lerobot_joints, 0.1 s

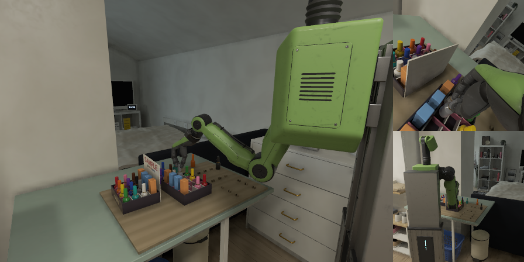R joints 15 3 110 -89 11, 539 -174 959, -1 7 -100, 99 -17 -2, 6, tips 15 36 124, 23 57 125, 6 58 125, -10 43 56. Torso joints 794. Base. Camera 41 558 1310, 48 -85 -22, -87 -49 0
{"j1.pos": 14.9, "j2.pos": 3.0, "j3.pos": 110.0, "j4.pos": -89.0, "j5.pos": 11.3, "grip.pos": 6, "thumb_x.pos": 15.4, "thumb_y.pos": 36.5, "thumb_z.pos": 124.1, "index_x.pos": 23.4, "index_y.pos": 56.8, "index_z.pos": 124.8, "middle_x.pos": 5.6, "middle_y.pos": 58.0, "middle_z.pos": 124.8, "ring_x.pos": -10.0, "ring_y.pos": 42.9, "ring_z.pos": 55.8, "t1.pos": 793.8, "forward.pos": 0.0, "left.pos": 0.0, "turn_left.pos": 0.0}

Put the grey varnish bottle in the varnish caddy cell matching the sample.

{"j1.pos": 14.2, "j2.pos": 3.0, "j3.pos": 109.1, "j4.pos": -87.3, "j5.pos": 9.7, "grip.pos": 0, "thumb_x.pos": 15.7, "thumb_y.pos": 45.5, "thumb_z.pos": 121.1, "index_x.pos": 22.5, "index_y.pos": 52.1, "index_z.pos": 123.1, "middle_x.pos": 6.3, "middle_y.pos": 53.6, "middle_z.pos": 122.8, "ring_x.pos": -10.0, "ring_y.pos": 42.1, "ring_z.pos": 56.4, "t1.pos": 793.8, "forward.pos": 0.0, "left.pos": 0.0, "turn_left.pos": 0.0}
